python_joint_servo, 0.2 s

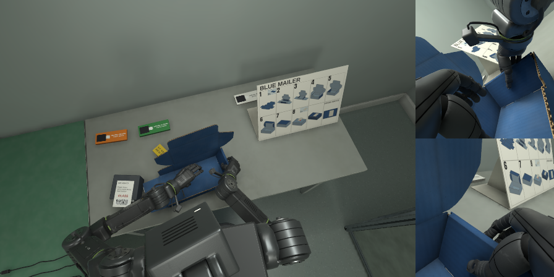R joints -9 15 -32 117 143 74 -74, 435 -141 850, 50 24 -83, 53 -85 7, 14, tips 16 24 105, 17 54 103, 2 47 108, -10 45 102, -24 74 92. L joints 24 47 -69 123 10 -26 31, 378 8 898, 27 -37 -89, -49 75 -46, 70, tips 13 2 105, 17 -81 105, 3 -80 105, -11 -81 103, -23 -82 89. Torso joints 797. Base. Camera 90 -30 1947, 40 -4 -92, -17 -98 -3
right.servo_j([-0.161, 0.260, -0.556, 2.035, 2.495, 1.286, -1.284])
right.gripper.move(0.014)
right.move_thumb(0.016, 0.024, 0.105)
right.move_index(0.017, 0.054, 0.103)
right.move_middle(0.002, 0.047, 0.108)
right.move_ring(-0.010, 0.045, 0.102)
right.move_little(-0.024, 0.074, 0.092)
left.servo_j([0.421, 0.817, -1.204, 2.146, 0.173, -0.453, 0.535])
left.gripper.move(0.070)
left.move_thumb(0.013, 0.002, 0.105)
left.move_index(0.017, -0.081, 0.105)
left.move_middle(0.003, -0.080, 0.105)
left.move_ring(-0.011, -0.081, 0.103)
left.move_little(-0.023, -0.082, 0.089)
torso.move(0.797)
base.move(0.000, 0.000, 0.000)

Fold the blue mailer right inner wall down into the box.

right.servo_j([-0.161, 0.259, -0.555, 2.033, 2.499, 1.284, -1.282])
right.gripper.move(0.000)
right.move_thumb(0.015, 0.054, 0.092)
right.move_index(0.017, 0.052, 0.103)
right.move_middle(0.006, 0.019, 0.089)
right.move_little(-0.023, 0.073, 0.093)
left.servo_j([0.896, 0.607, -1.588, 1.863, 0.702, -0.573, 0.204])
left.move_thumb(0.013, 0.003, 0.105)
left.move_middle(0.003, -0.081, 0.106)
